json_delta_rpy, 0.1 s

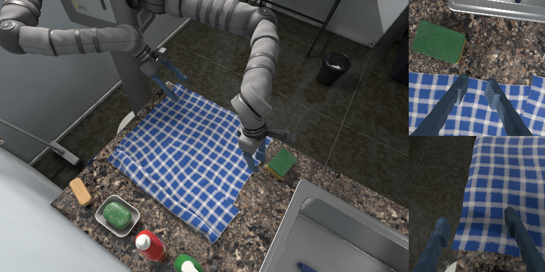R 186 369 43, -5 67 -74, 100 8 0, 88. L 407 740 91, 8 31 -95, 97 -25 0, 28. Camera 744 660 774, -46 -14 -87, -36 93 4

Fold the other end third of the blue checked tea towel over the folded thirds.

{"right": {"position": {"x": 0.7, "y": -0.9, "z": 3.8}, "rotation": {"roll": 0.0, "pitch": 0.0, "yaw": -0.5}, "grip": 0.73}, "left": {"position": {"x": 25.8, "y": -2.6, "z": -4.5}, "rotation": {"roll": 0.6, "pitch": -0.1, "yaw": 0.2}}}
